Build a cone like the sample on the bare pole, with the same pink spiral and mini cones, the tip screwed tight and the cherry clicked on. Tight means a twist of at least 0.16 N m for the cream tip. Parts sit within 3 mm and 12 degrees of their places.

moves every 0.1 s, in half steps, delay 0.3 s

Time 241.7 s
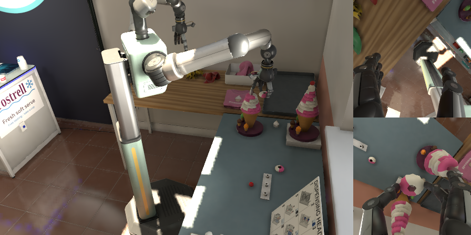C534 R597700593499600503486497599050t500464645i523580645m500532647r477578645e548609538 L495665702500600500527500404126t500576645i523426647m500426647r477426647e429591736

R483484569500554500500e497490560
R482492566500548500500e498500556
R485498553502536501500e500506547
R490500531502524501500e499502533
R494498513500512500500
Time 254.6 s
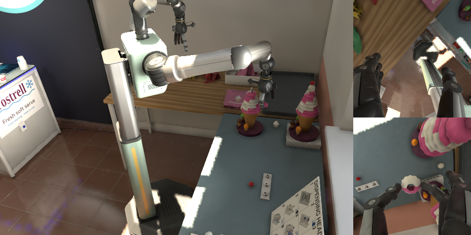C534 R596712590502600503555497583040t500468644i523578645m500525646r477577645e550617535 L495665702500600500527500404126t500576645i523426647m500426647r477426647e429591736

R485448575500502500500e489466576
R489458558
R491474536
R494486516
hold
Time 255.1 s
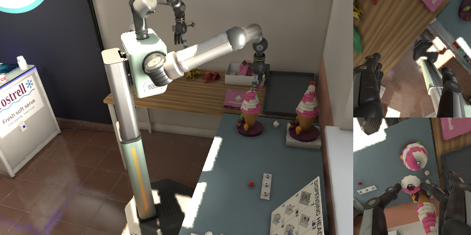C534 R593698613502600503556497582040t500468644i523578645m500525646r477577645e548607553 L495665702500600500527500404126t500576645i523426647m500426647r477426647e429591736

hold
hold
hold
hold
hold
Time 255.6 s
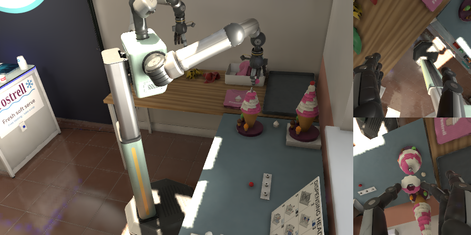C534 R593695616502600503556497582040t500468644i523578645m500525646r477577645e548606555 L495665702500600500527500404126t500576645i523426647m500426647r477426647e429591736

R498500496
R498500493
hold
hold
hold
R488514505500504500500
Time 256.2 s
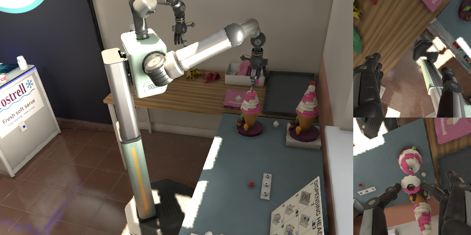C534 R593695616502600503556497582040t500468644i523578645m500525646r477577645e548606555 L495665702500600499527499404126t500576645i523426647m500426647r477426647e429591736

R480530512500506500500
R480538509500504500500
R486538507500502500500
R493538502500502500500
R496534499
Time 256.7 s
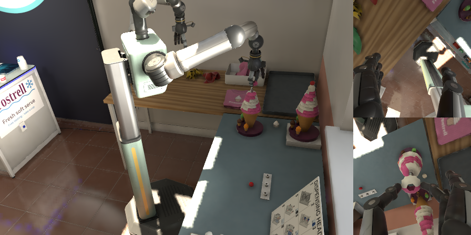C534 R590701618502600503559497581040t500468644i523578645m500525646r477577645e549609556 L495665702500600500527499404126t500576645i523426647m500426647r477426647e429591736

R498532496
R498526496
R498516496
hold
hold
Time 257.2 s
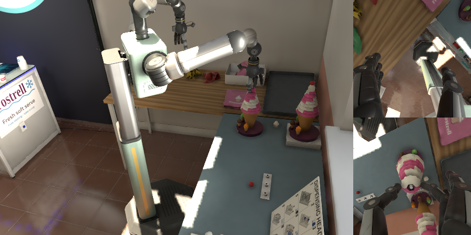C534 R589711619502600502559497580040t500468644i523578645m500526646r477577645e551615556 L495665702500600500527500404126t500576645i523426647m500426647r477426647e429591736

hold
Rt500504499m500494498
R499496494t500499500m500499500
Rm500501500
Rt500499500
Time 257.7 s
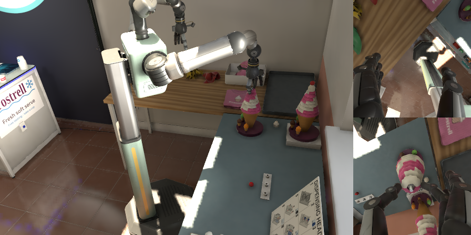C534 R589711619502600503559497580040t500468644i523578645m500526646r477577645e551616556 L495665702500600500527500404126t500576645i523426647m500426647r477426647e429591736

R500496497t500499500
R496492499t500498500m500501500e498494509
R490480502t500496500m500503500e495484506
R487468503t500497500i500502499r500502499
R494458485498492499500i500512494m500505500r500512494
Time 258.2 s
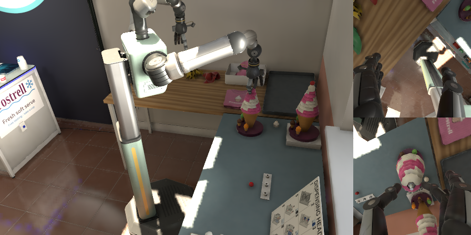C534 R589711619502600502560497580043t500467644i523578645m500528647r477577645e551615556 L495665702500600500527500404126t500576645i523426647m500426647r477426647e429591736

R505454463500486497500t500500501i500517491r500514492
R522476438498480496500i500514492r500517490
R539502418497476495500i500512491r500514490
R544516412497474495500i500509493m500501500e500500453
R547520412498474493500i500507494r500506495e498500455
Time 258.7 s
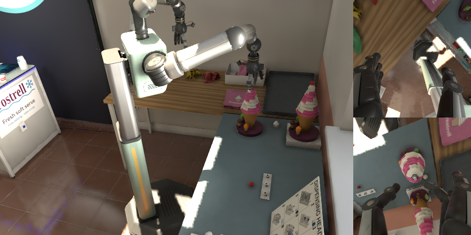C534 R589701615503600502553496584051t500464645i523591638m500533647r477589639e549609553 L495665702500600499527499404126t500576645i523426647m500426647r477426647e429591736

R545520413498474493500e498504455
R543520413497474495500i500501499
R543518416497476495500i500504497r500501499e501522457
R541518422497478495500i500504496e502526460
R529514439498484496500i500502498
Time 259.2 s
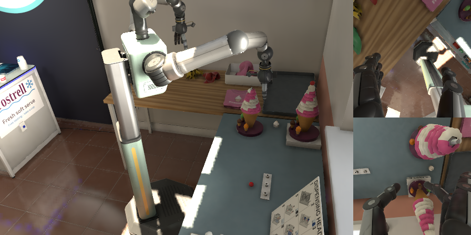C534 R602707589508600500528497596051t500465645i523599632m500534647r477602629e548609536 L495665702500600500527500404126t500576645i523426647m500426647r477426647e429591736

R519508461500490497500
R507502482500494497500
R499498494
hold
hold
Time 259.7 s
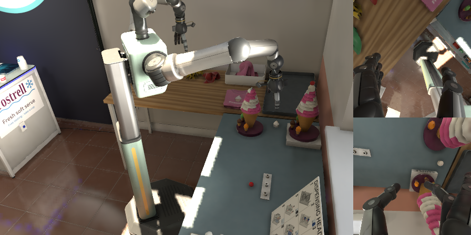C534 R610711574511599500515498599051t500465645i523603629m500534647r477602629e548613529 L495665702500600500527500404126t500576645i523426647m500426647r477426647e429591736

hold
hold
R497498500
hold
R497498500
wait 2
B500500501
B502501510
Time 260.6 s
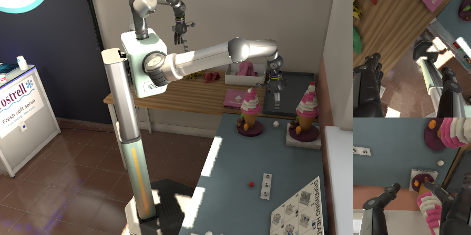C534 R610710575512599500515498599051t500465645i523603629m500534647r477603629e548613528 L495665702500600500527500404126t500576645i523426647m500426647r477426647e429591736

B505504527
B508507544
B509508555
B510509560
B510509557
B509507548
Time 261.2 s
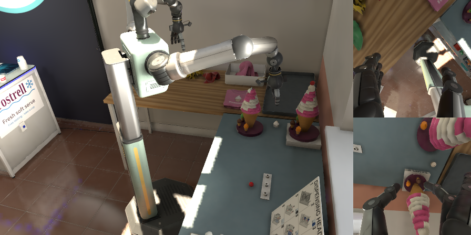C534 R613711594512599502505498600051t500465645i523603629m500534647r477603629e558613546 L487665709500600500536500407126t500576645i523426647m500426647r477426647e415591738

B506504532
B503502516
hold
hold
hold
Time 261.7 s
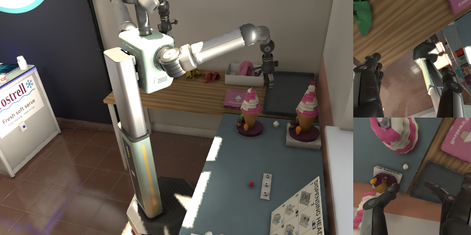C534 R614710631511599503488499599051t500465645i523603629m500534647r477603629e567613569 L470665723500600499552499414126t500576645i523426647m500426647r477426647e397591738

hold
hold
R507514495501496498500e506518502
R519532487500490497500e508532499
R535552477501480496500e511546496
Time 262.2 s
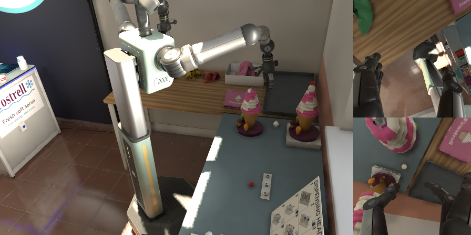C534 R615710631511599503487498599051t500465645i523603629m500534647r477603629e567613570 L470665722500600500552500415126t500576645i523426647m500426647r477426647e397591738

R543566473501472493500e512558492
R537568474501474493500
R526564478504476493500
R521570481504472493500
R516580480502470491500
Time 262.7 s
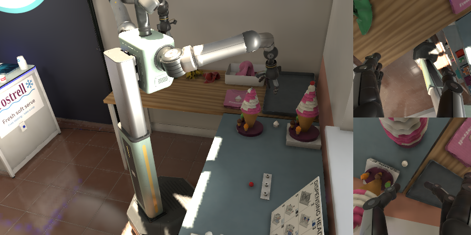C534 R622723626514599505471499596051t500465645i523603629m500534647r477603629e570624568 L470665722500600500552500415126t500576645i523426647m500426647r477426647e397591738

R512588482502468491500e505562491
R508590481504468493500e500562490
R501582483505476494500e501552493
R496570486504486495500e499540502
R492554488503494497500e499532504
